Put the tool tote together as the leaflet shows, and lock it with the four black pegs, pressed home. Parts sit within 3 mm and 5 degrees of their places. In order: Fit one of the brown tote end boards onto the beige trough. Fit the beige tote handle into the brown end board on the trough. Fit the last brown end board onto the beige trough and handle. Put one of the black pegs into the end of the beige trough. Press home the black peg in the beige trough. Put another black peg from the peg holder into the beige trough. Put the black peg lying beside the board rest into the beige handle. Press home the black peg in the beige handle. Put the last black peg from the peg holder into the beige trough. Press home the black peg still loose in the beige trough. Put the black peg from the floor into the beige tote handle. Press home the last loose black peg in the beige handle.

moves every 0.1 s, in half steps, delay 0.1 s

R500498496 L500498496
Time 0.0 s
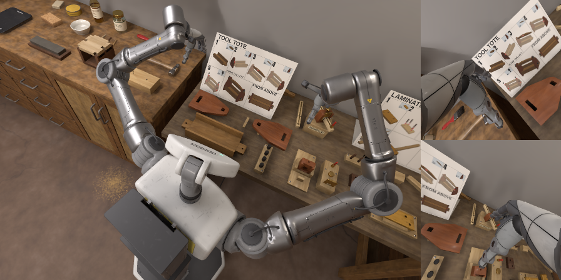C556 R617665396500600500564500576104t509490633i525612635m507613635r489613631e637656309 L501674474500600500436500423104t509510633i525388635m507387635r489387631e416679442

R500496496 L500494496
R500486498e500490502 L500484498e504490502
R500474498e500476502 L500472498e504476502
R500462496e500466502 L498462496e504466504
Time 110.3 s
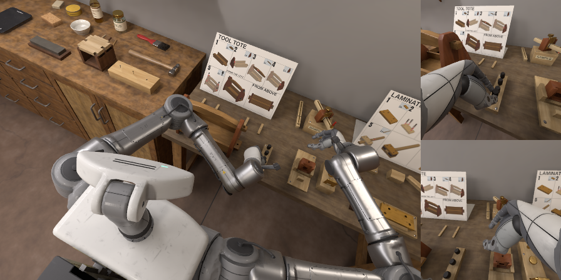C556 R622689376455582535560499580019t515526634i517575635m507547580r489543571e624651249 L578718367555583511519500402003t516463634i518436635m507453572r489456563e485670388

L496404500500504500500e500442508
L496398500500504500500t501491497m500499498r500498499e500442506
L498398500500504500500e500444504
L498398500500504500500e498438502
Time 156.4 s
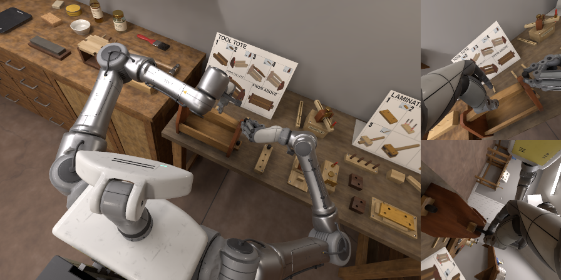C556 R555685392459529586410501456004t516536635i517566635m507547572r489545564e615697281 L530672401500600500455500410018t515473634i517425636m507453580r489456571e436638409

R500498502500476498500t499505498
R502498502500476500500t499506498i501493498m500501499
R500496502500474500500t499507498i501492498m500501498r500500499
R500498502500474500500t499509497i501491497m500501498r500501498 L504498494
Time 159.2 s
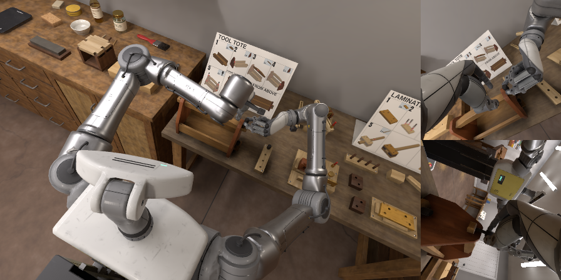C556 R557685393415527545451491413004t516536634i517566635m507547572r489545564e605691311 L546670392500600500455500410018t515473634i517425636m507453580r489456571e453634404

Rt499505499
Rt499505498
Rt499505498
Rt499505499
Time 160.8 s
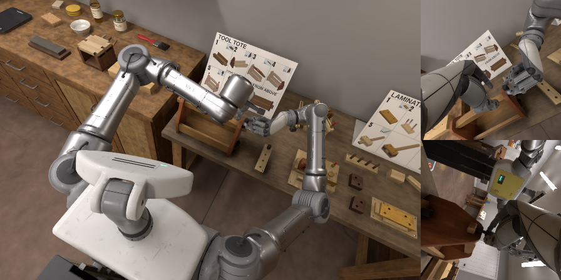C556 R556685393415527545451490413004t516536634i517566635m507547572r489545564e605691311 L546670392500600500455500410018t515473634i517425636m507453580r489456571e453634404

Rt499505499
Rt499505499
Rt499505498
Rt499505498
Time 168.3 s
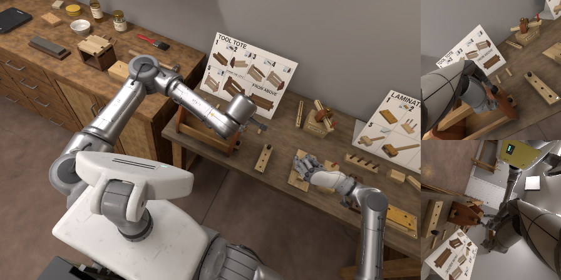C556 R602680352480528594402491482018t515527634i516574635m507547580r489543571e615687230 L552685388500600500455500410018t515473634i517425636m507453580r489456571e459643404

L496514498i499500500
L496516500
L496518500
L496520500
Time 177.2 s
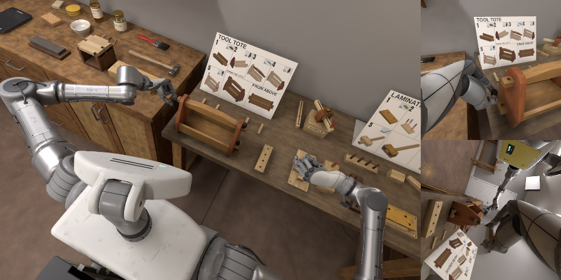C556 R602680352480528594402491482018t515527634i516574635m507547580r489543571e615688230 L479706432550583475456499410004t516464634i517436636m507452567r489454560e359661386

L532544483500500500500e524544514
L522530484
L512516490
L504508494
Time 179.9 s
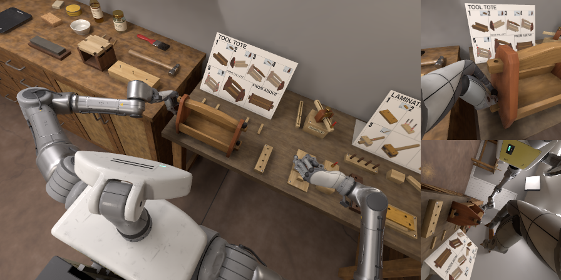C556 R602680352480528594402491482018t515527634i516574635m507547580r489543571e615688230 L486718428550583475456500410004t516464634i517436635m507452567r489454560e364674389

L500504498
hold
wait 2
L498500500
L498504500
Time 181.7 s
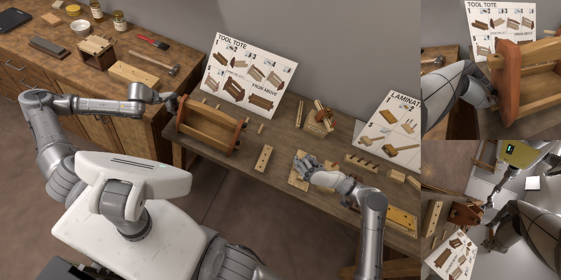C556 R602680352480528594402491482018t515527634i516574635m507547580r489543571e615688230 L486720428550583475456500410004t516464634i517436635m507452567r489454560e364675389

Lt500501500i500500499
Li500500499
Lt500501500i500499500
Lt500501500
Lt500503500i500498500
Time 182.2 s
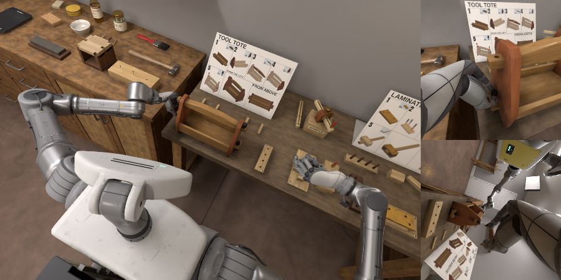C556 R602680352480528594402491482018t515527634i516574635m507547580r489543571e615688230 L486720428550583475456500410007t516466634i517434635m507452567r489454560e364675389

Lt499506500i500494500m500500502r500501503
Lt499507500i500493500m500501507r500501506
Li499494500m500501505r500501506
Lm499500507r500501506
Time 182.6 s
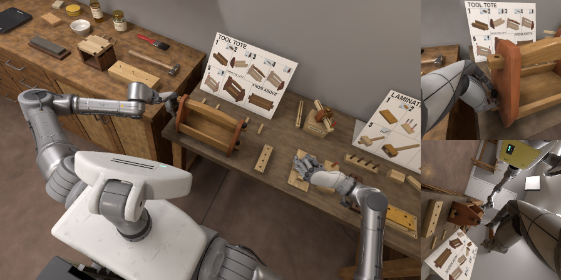C556 R602680352480528594402491482018t515527634i516574635m507547580r489543571e615688230 L486720428550583475456500410016t515472634i517427635m507453572r489455565e364675389

Lm499500503r500502505
Lm500500502
Lm500500502
Lr500500501
Lm500500502
Lm500500502
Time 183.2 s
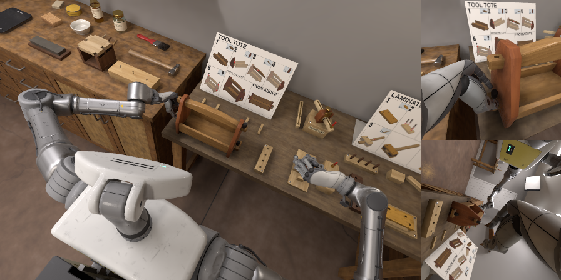C556 R602680352480528594402491482018t515527634i516574635m507547580r489543571e615688230 L486720428550583475456500410019t515474634i516425635m507453577r489457571e364675389

L498494498m500500502
L498488498m500500502
L500480498
L500474496
L496476490
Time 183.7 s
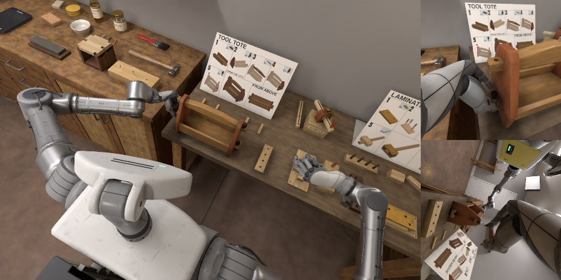C556 R602680352480528594402491482018t515527634i516574635m507547580r489543571e615688230 L486718428550583475456500410018t515474634i516425635m507453580r489457571e364674389

L494484484
L490490480
L486494476
L488498480
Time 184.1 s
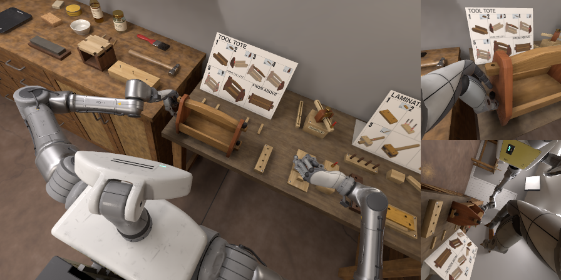C556 R602680352480528594402491482018t515527634i516574635m507547580r489543571e615688230 L485714425550583475456500410018t515474634i516425635m507453580r489457571e363671388

L492500488
L496500494
hold
hold
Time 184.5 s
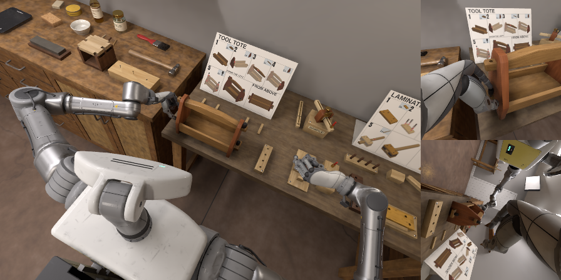C556 R602680352480528594402491482018t515527634i516574635m507547580r489543571e615688230 L484714422550583475456500410018t515474634i516425635m507453580r489457571e361671387

L498500498
L498504498
L500508498
L500508498
L498508498
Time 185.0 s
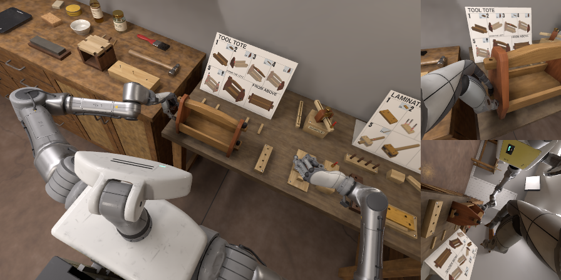C556 R602680352480528594402491482018t515527634i516574635m507547580r489543571e615688230 L484715422550583475456500410018t515474634i516425635m507453580r489457571e361672387

L498510498
L500510498
L500510498i500499501
L498512498
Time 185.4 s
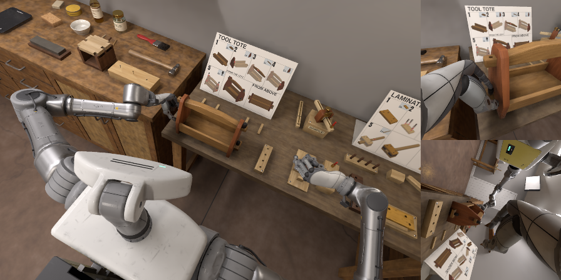C556 R602680352480528594402491482018t515527634i516574635m507547580r489543571e615688230 L484717422550583475456500410018t515474634i516426635m507453580r489457571e361673387

L498514496
L500516496
L500518496i499498501
L500520496
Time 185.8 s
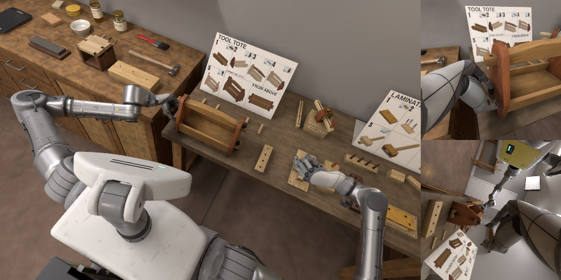C556 R602680351480528594402491482018t515527634i516574635m507547580r489543571e615688230 L484717423551583476456501410018t515474634i517427635m507453580r489457571e361674386

L500520496i498497501
L500518496
L500516496
hold
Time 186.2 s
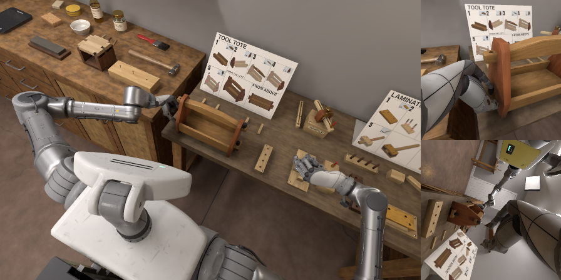C556 R602680352480528594402491482018t515527634i516574635m507547580r489543571e615688230 L484719423551583476456501410018t515474634i517426636m507453580r489457571e361676386

Li498497500
hold
L498514498
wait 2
L492500500
L482488504498500504500
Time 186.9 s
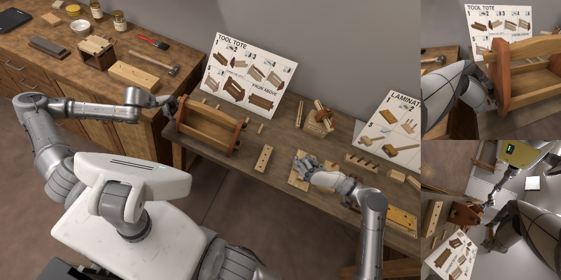C556 R602680351480527594402491482018t515527634i516574635m507547580r489543571e615688230 L484720423551583476456501410018t515474634i516426635m507453580r489457571e361676386

L470476509500502508500i499497500
L460468511500502514500i501500500
L450472513502502524500i501502500
L446478517503504530500
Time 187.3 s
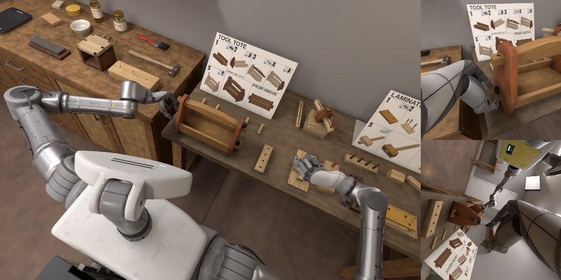C556 R602680352480528594402491482018t515527634i516574635m507547580r489543571e615688230 L478716425545586475455498411020t515474634i516423636m507453580r489457571e358667385

L444480519505504534500
L444482517505504534500
L444482517503504534500
L446482517503504534500
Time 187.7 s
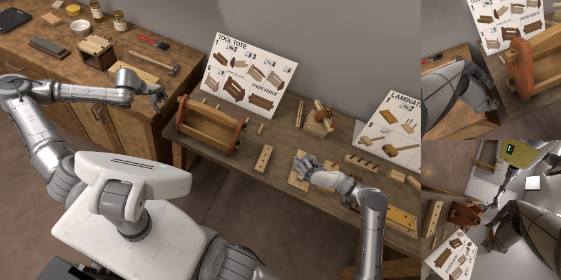C556 R602680352480528594402491482018t515527634i516574635m507547580r489543571e615688230 L465712429523595478454490412019t515474634i516425636m507453580r489457571e357655385

L446482517505504532500
L450484515505504530500
L458488513503502526500
L470492509502502518500e510484506
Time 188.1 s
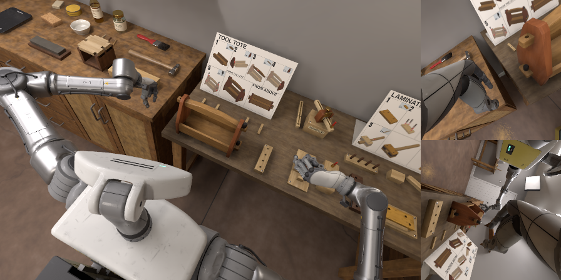C556 R602680352480528594402491482018t515527634i516574635m507547580r489543571e615688230 L452709433500598480455482412019t515474634i516425636m507453580r489457571e358649385

L484496504502500510500e506488504
Le504500504
hold
hold
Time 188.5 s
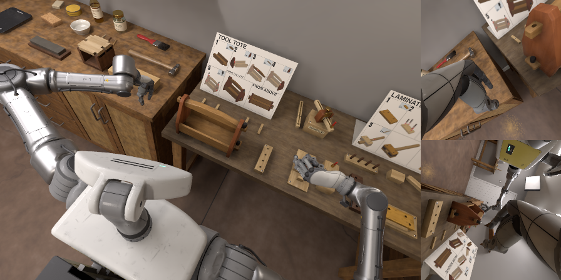C556 R602680352480528594402491482018t515527634i516574635m507547580r489543571e615687230 L448708434491598481457479412019t515474634i516425636m507453580r489457571e358647385

hold
hold
B498500500
B490500500
B479500500
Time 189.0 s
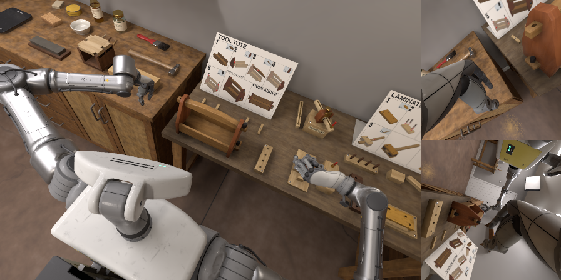C556 R602680352480528594402491482018t515527634i516574635m507547580r489543571e615687230 L448708434491598481457479412019t515474634i516425636m507453580r489457571e358647385

B469500500
B460500500
B452500500
B445500500
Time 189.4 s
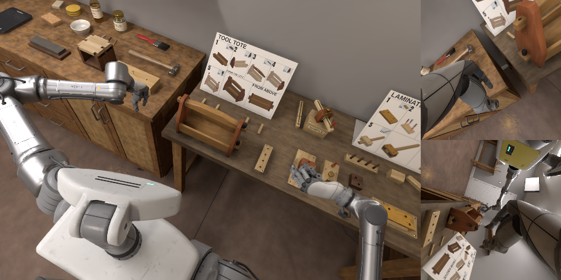C556 R596680340480528594402491482018t515527634i516574635m507547580r489543571e609687218 L442708422491598481457479412019t515474634i516425636m507453580r489457571e352646373

B440500500
B436500500
B434500501
B434500501
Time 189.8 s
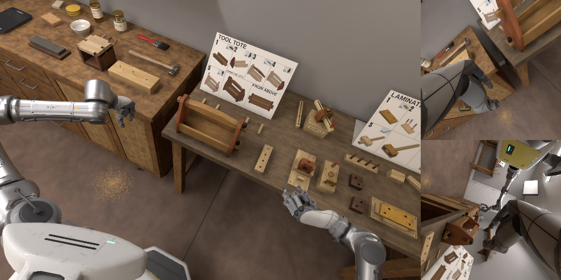C556 R586680320480528594402491482018t515527634i516574635m507547580r489543571e597687194 L432708402491598481457479412019t515474634i516425636m507453580r489457571e341647350

B436500500
B440500500
B446500500
B452500500
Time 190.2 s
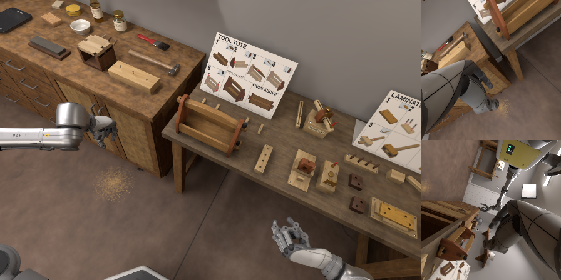C556 R572680291480527594402491482018t515527634i516574635m507547580r489543571e585688170 L418708373491598481457480412019t515474634i516425636m507453580r489457571e329647325

B461500500
B470500500
L500500502 B480500500
B491500500
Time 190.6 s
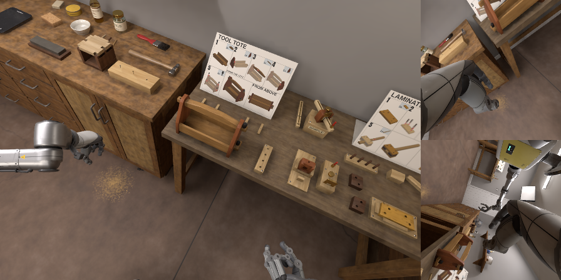C556 R564680275480527594402491482018t515527634i516574635m507547580r489543571e578688154 L410708357491598482457480412019t515474634i516425636m507453580r489457571e321647309

hold
hold
B500501500
B501505500
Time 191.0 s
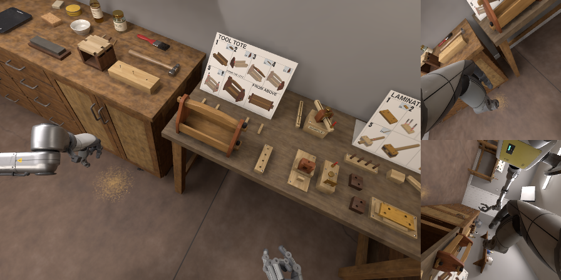C556 R563680274480528594402491482018t515527634i516574635m507547580r489543571e576688152 L410708356491598481457479412019t515474634i516425636m507453580r489457571e320647307

B504512500
B506519500
B508525500
B510531500
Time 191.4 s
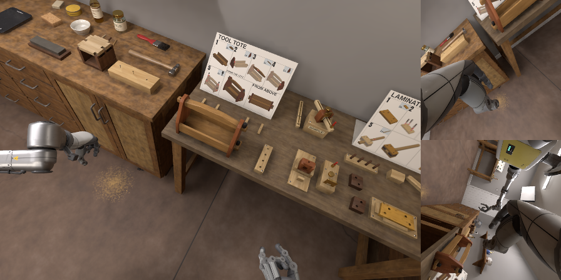C556 R560680276480527594402491482018t515527634i516574635m507547580r489543571e573687155 L406707358491598482457480412019t515474634i516425636m507453580r489457571e316647310

B512538500
B514543500
B516548500
B517554500
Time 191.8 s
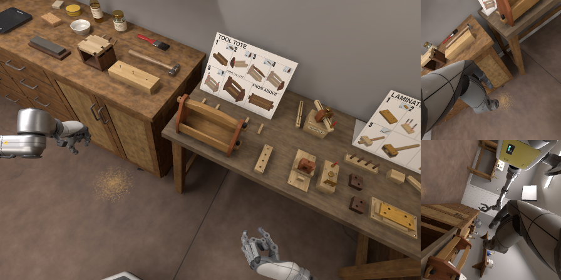C556 R549680286480528594402491482018t515527634i516574635m507547580r489543571e561687167 L396708369491598481457479412019t515474634i516425636m507453580r489457571e304647322

B518557500
B519560500
B520563500
B521566500
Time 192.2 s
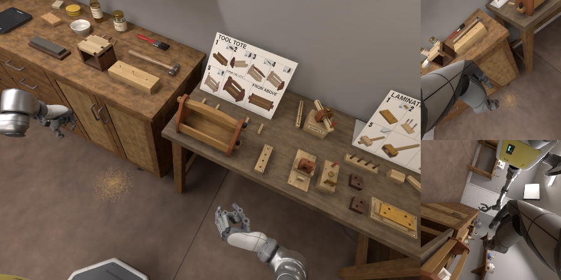C556 R528680306480528594402491482018t515527634i516574635m507547580r489543571e542687185 L375708389491598481457479412019t515474634i516425636m507453580r489457571e285647340

B521567500
B521567500
B522568500
B521566500
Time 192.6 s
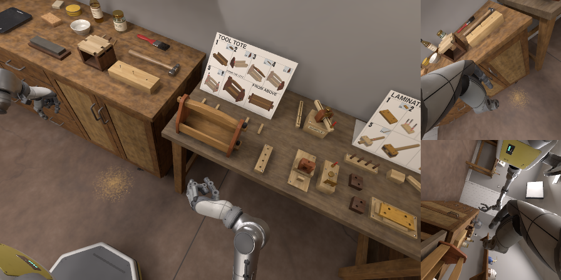C556 R509680325480528594402491482018t515527634i516574635m507547580r489543571e519688206 L355708407491598481457479412019t515474634i516425636m507453580r489457571e262647361

B521565500
B520562500
B519560500
B518557500
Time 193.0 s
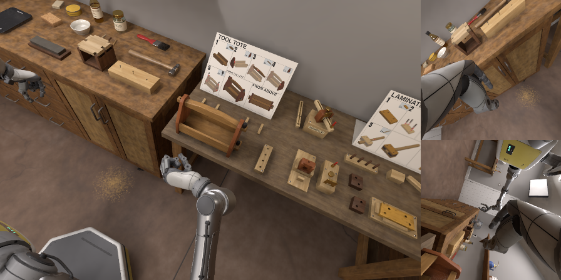C556 R484680349480528594402491482018t515527634i516574635m507547580r489543571e497687227 L330708431491598481457479412019t515474634i516425636m507453580r489457571e241647382

B517553499
B515548500
B514543500
B512537500
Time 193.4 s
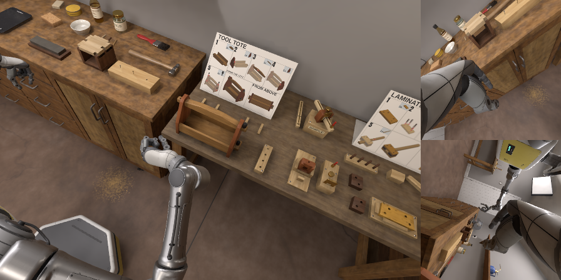C556 R466680366480528594402491482018t515527634i516574635m507547580r489543571e479687244 L312708448491598481457479412019t515474634i516425636m507453580r489457571e223647399

B510531500
B508524500
B506518500
B503511500
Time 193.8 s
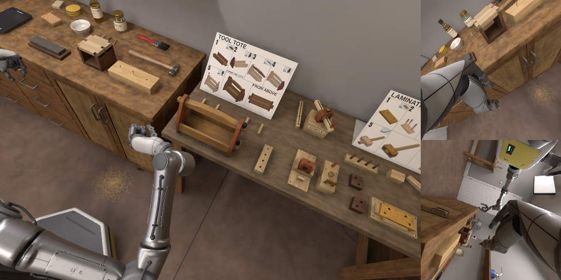C556 R455680376480528594402491482018t515527634i516574635m507547580r489543571e469687254 L301708459491598481457479412019t515474634i516425636m507453580r489457571e212647409

hold
hold
hold
hold
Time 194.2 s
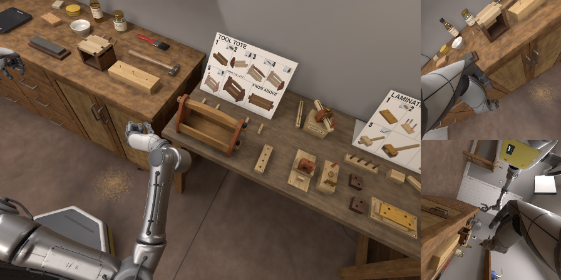C556 R453680378480528594402491482018t515527634i516574635m507547580r489543571e466687256 L299708460491598481457479412019t515474634i516425636m507453580r489457571e210647411

hold
hold
hold
hold
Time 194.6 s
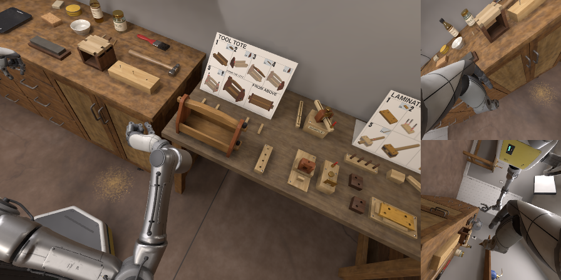C556 R453680378480528594402491482018t515527634i516574635m507547580r489543571e466688256 L300708460491598481457479412019t515474634i516425636m507453580r489457571e210647411

hold
R498502498 L498502498
R498508498e502510504 L498508498e502512502
R498514498e502518504 L498516498e504520502
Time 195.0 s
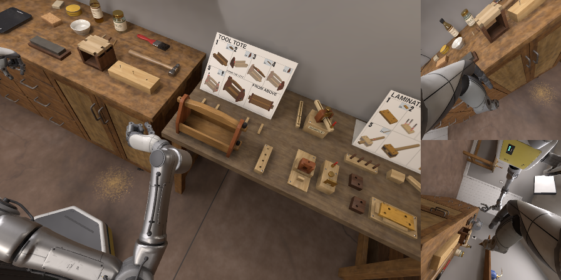C556 R453680378480528594402491482018t515527634i516574635m507547580r489543571e466688256 L300708460491598481457479412019t515474634i516425636m507453580r489457571e210647411

R498520500e502524504 L498520500e502526502
R498524500e500528504 L500524500e502530504
R498532498e500534504 L500532498e504536504
R498538498e500538502 L498540498e502540502
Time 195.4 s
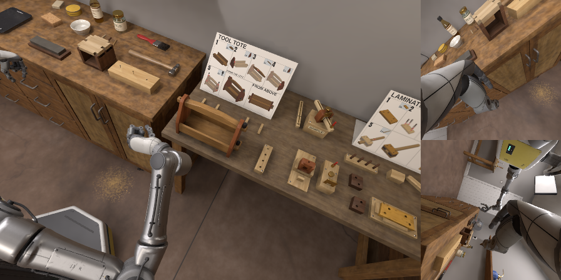C556 R453684378480528594402491482018t515527634i516574635m507547580r489543571e466693256 L300712460491598481457479412019t515474634i516425636m507453580r489457571e210652412

R500544498e500544502 L498546498e502544502
R500546498e500546502 L498546498e502546502
R498546498e500548502 L498546498e502548502
R498542498e500546504 L498542498e502546502
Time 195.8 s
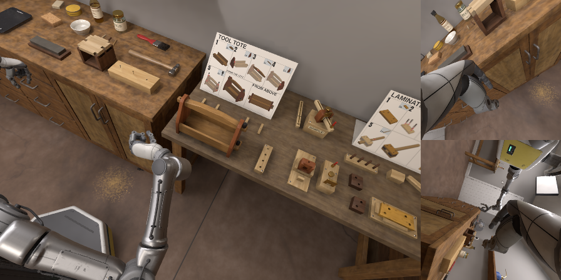C556 R453695378480528594402491482018t515527634i516574635m507547580r489543571e466702256 L300723460491598481457479412019t515474634i516425636m507453580r489457571e210661412

R498538498e500542504 L498538498e502542502
R498536498e500538504 L500538498e504540504
R498532498e502534502 L500532498e504538504
R498534498e502536502 L498534500e502538502
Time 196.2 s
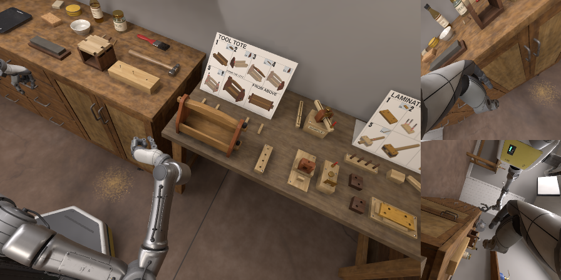C556 R453703378480528594402491482018t515527634i516574635m507547580r489543571e466711256 L300731460491598481457479412019t515474634i516425636m507453580r489457571e210670412

R498538498e502540504 L498538500e502542502
R498540498e502542504 L498540498e502544502
R500542500e502544504 L500542498e502546502
R500542498e500546504 L500544498e502546502
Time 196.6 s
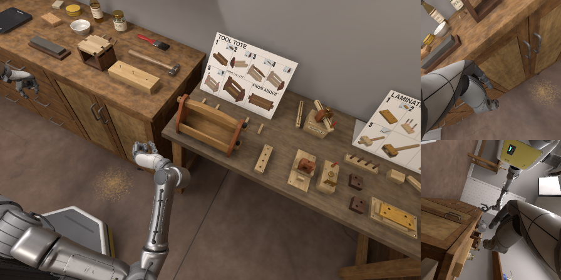C556 R453713378480528594402491482018t515527634i516574635m507547580r489543571e466720256 L300741460491598481457479412019t515474634i516425636m507453580r489457571e210679412

R498540498e500542504 L498540498e502544502
R498538498e500538502 L498538498e502542502
R498532498e502536504 L498534500e502538502
R498536498e502540504 L500536500e502540502
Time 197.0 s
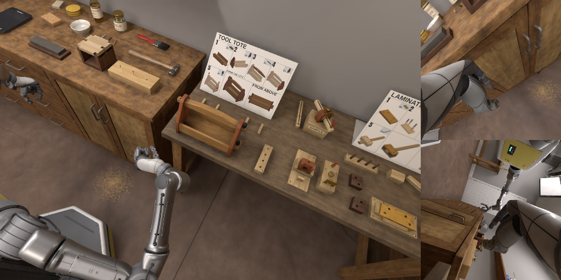C556 R453721378480528594402491482018t515527634i516574635m507547580r489543571e466729256 L300749460491598481457479412019t515474634i516425636m507453580r489457571e210688412

R498540498e502542504 L500538498e502544502
R500542500e502544504 L498542498e502544502
R500542500e500544504 L498544498e502546502
R498536498e500540502 L498538500e502542502
